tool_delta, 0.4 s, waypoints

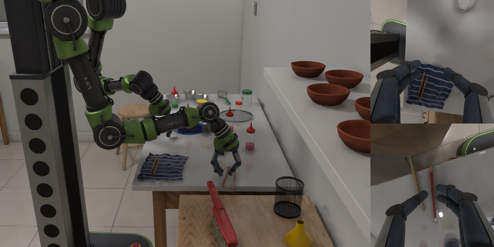R 141 691 1256, 0 100 0, -97 0 23, 16, tips 0 -17 146, 12 16 147, -12 16 147. L -109 641 1490, 0 100 0, 100 0 9, 44, tips 0 31 145, 12 -30 146, -12 -30 146. Base. Camera 728, 0 37 93, 100 1 0

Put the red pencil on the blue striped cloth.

R498500501500500500497t500501500i500499500m500499500 L500500500500500500501t500500500i500500500m500500500 B500500500
